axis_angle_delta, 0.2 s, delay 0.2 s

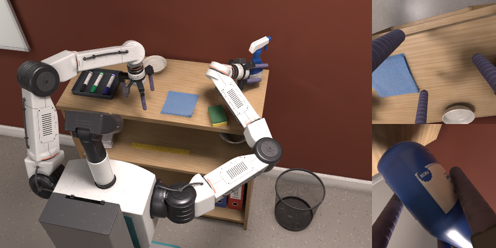R 802 -421 473, 65 -65 -41, 71 71 0, 70. L 559 51 466, 0 0 -100, 0 100 0, 116. Camera -610 -492 1731, 63 19 -75, 23 -97 -6

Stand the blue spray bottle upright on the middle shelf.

right position: -0.9 0.0 0.1; rotation: 0.01 0.02 1.00 2.5; gripper: 6.0
left position: 0.0 0.0 0.0; rotation: -0.72 -0.70 0.00 0.1
